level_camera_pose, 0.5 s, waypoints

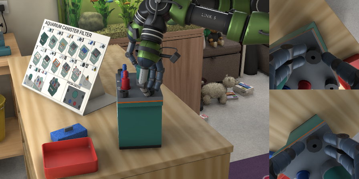R 24 460 1231, 9 99 -11, 90 -13 -42, 30, tips 0 -23 145, 12 23 146, -12 24 147. L 37 463 1055, 2 99 14, -46 13 -88, 24, tips 0 20 143, 12 -20 145, -12 -21 146. Base. Camera 672, -1 40 92, 100 2 0
R506615558509599489590487458030t500500500i500500500m500500500 L509616514502599514454513412024t500500500i500500500m500500500 B500500500

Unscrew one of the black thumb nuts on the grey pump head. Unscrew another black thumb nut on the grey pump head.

R506615558495599487503487401034t500498500i500503501m500501500 L509616514513599506401513502030t500503501i500497501m500498501
